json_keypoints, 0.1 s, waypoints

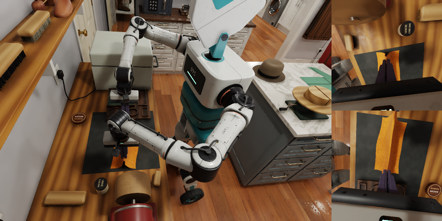R 458 -32 98, 2 10 -99, 98 -20 0, 3. L 499 181 98, -2 -10 -99, 98 -20 0, 2. Base. Camera 529 623 830, -29 -65 -71, -95 30 11
{"right": {"points": [455.8, -43.8, 217.2, 447.1, -29.7, 97.8, 469.3, -34.2, 97.8]}, "left": {"points": [502.2, 192.6, 217.5, 510.5, 178.4, 98.1, 488.5, 182.9, 98.2]}, "base": [0.0, 0.0, 0.000]}

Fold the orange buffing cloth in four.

{"right": {"points": [457.5, -54.3, 234.6, 447.9, -40.1, 115.2, 472.7, -45.0, 115.3]}, "left": {"points": [504.7, 180.6, 234.8, 514.6, 166.4, 115.4, 489.8, 171.6, 115.4]}, "base": [0.0, 0.0, -0.001]}
